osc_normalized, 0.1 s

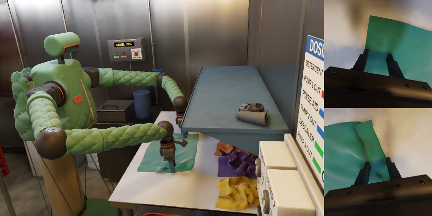R 785 -250 915, 14 3 -99, 17 -99 0, 40. L 771 122 914, 11 1 -99, 7 -100 0, 46. Base. Camera 1104 -1336 1646, -29 89 -34, 96 28 -8

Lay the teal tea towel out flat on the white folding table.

[-0.001, 0.000, -0.004, 0.000, 0.000, 0.000, 0.26, -0.001, -0.002, 0.002, 0.000, 0.000, 0.000, 0.16, 0.000, 0.000, 0.000]
